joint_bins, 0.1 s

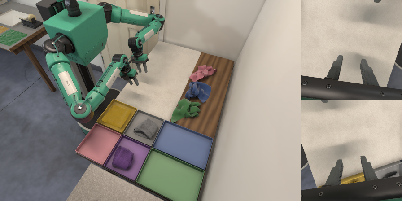R joints 68 35 -77 129 58 -93 -3, 469 -71 135, 31 13 -94, 95 0 31, 40. L joints 73 34 -82 129 59 -91 1, 467 64 137, 31 -12 -94, -95 0 -31, 40. Torso joints 609. Base. Camera 921 -775 1013, -26 56 -79, 91 42 0

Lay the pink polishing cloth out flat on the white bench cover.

128 128 128 128 128 128 128 93 128 128 128 128 128 128 128 92 128 133 145 128
